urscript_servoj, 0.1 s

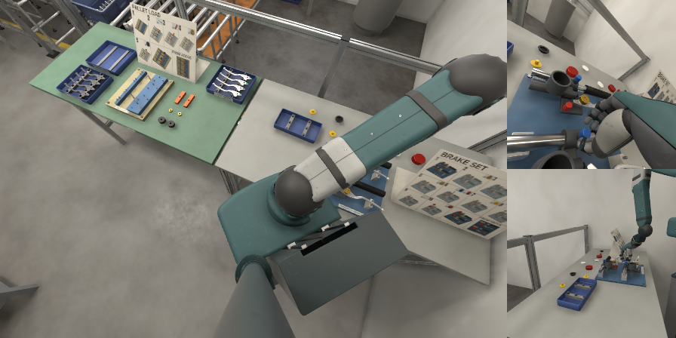R joints 88 52 140 -49 0, 90 -363 106, 0 0 -100, 4 -100 0, 25, tips 16 27 124, 24 67 126, 7 66 125. Torso joints 857. Base. Head -25 68. Camera -8 148 934, 34 -16 -93, -42 -91 0
servoj([1.5296, 0.9120, 2.4485, -0.8622, 0.0004])
rq_move(190)
set_thumb([0.016, 0.027, 0.124])
set_index([0.024, 0.067, 0.126])
set_middle([0.007, 0.066, 0.125])
set_torso([0.857])
set_base([0.000, 0.000, 0.0000])
set_head([-0.4375, 1.1882])

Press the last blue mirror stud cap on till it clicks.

servoj([1.5312, 0.8675, 2.4714, -0.8397, -0.0009])
rq_move(189)
set_index([0.024, 0.066, 0.126])
set_base([0.000, 0.000, 0.0004])
